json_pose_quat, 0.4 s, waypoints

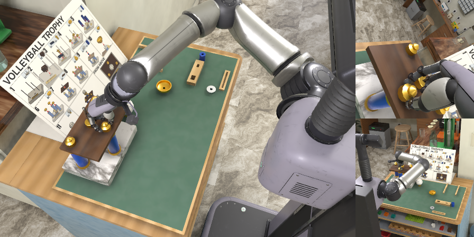R 548 20 180, 0 0 -100, 93 37 0, 4, tips 1 28 105, 24 52 106, 6 36 59, -8 35 53. Base. Camera 207 372 866, 19 -53 -83, -94 -33 -1
{"arm": {"position": [0.548, 0.020, 0.180], "rotation": [0.001, -0.559, -0.829, 0.001], "gripper": 0.004, "thumb": [0.001, 0.028, 0.105], "index": [0.024, 0.052, 0.106], "middle": [0.006, 0.036, 0.059], "ring": [-0.008, 0.035, 0.053]}, "base": [0.000, 0.000, 0.000]}

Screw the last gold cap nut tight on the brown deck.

{"arm": {"position": [0.547, 0.019, 0.180], "rotation": [0.001, -0.559, -0.829, 0.002], "gripper": 0.000, "thumb": [0.014, 0.036, 0.101], "index": [0.016, 0.042, 0.101]}}
